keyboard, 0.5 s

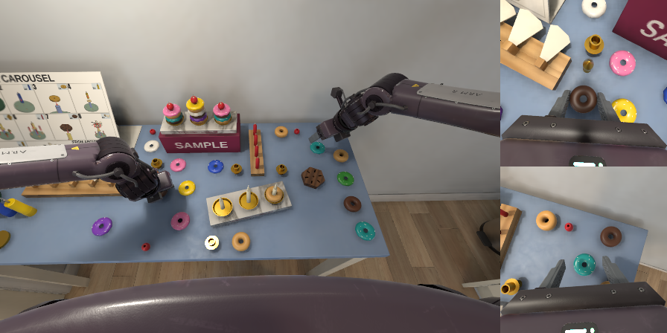R 250 563 503, -18 91 38, 91 0 41, 70. L -290 606 319, -18 91 38, 91 0 41, 51. Base. Head -2 56. Camera 628, 0 83 55, 100 0 0

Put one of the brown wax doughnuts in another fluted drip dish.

L> d12 r48 s4 x4
